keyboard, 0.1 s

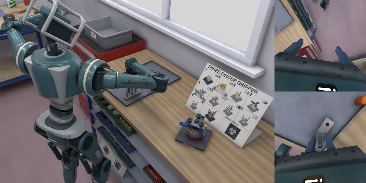R -41 976 1312, 0 100 0, 100 0 -10, 30. L -494 726 1478, 0 100 0, -100 0 4, 110. Base. Camera 1023, -1 60 80, 100 1 0

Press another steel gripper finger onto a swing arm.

R> f1
